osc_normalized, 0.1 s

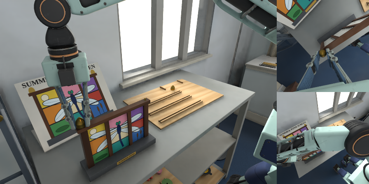R 486 416 215, 0 0 -100, -49 -87 0, 25. Base. Camera 83 585 504, 62 -63 -46, -72 -69 -3

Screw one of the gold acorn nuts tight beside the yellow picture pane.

[0.000, 0.000, 0.000, 0.004, 0.007, -0.356, 0.71, 0.000, 0.000, 0.000]
